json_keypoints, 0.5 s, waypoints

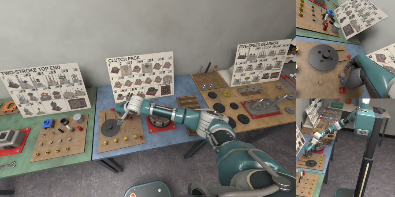R 520 61 847, 1 0 -100, 70 72 0, 12, tips 15 27 125, 15 66 125, 6 43 74, -10 40 66, -21 39 60. Base. Head -11 53. Camera 127 -16 1524, 59 -11 -80, -19 -98 0
{"arm": {"points": [518.6, 61.0, 966.8, 508.4, 49.0, 846.7, 530.9, 72.1, 846.8], "thumb": [14.7, 27.3, 124.6], "index": [15.1, 65.7, 125.4], "middle": [6.3, 43.3, 74.2], "ring": [-9.9, 40.3, 66.0], "little": [-21.2, 38.9, 59.9]}, "base": [0.0, 0.0, 0.000], "head": [-0.192, 0.924]}

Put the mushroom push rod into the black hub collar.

{"arm": {"points": [517.1, 60.1, 960.8, 510.5, 51.3, 840.7, 527.1, 68.3, 840.9], "thumb": [14.7, 33.3, 124.6], "index": [15.1, 60.7, 125.4], "middle": [6.2, 43.1, 74.1], "ring": [-10.0, 40.1, 65.6], "little": [-20.9, 38.8, 59.9]}, "base": [-0.3, 0.0, 0.000]}
